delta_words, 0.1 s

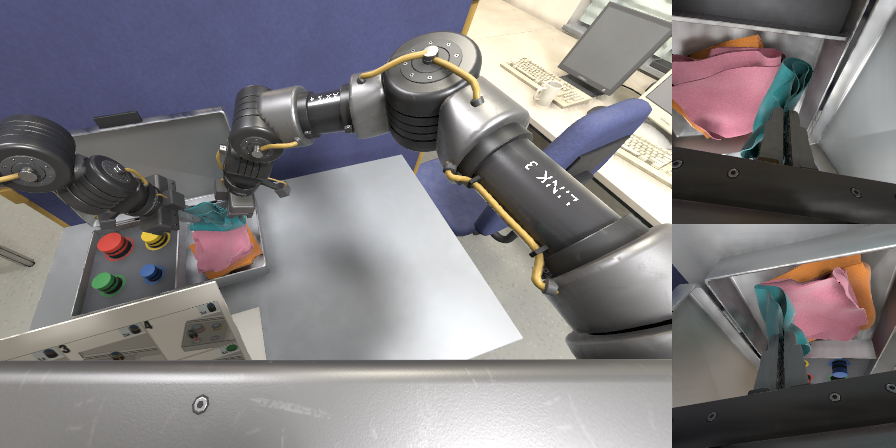R -245 481 361, -46 88 10, 25 24 -94, 4. L -340 494 353, 19 91 36, -24 -32 92, 4. Base. Head 0 56. Camera 599, 0 83 56, 100 0 0

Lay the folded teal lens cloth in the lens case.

R right 4 down 16 near 11 tipaway 1 cw 1 close 4 L right 3 down 11 near 9 tipaway 0 close 4 B500500500
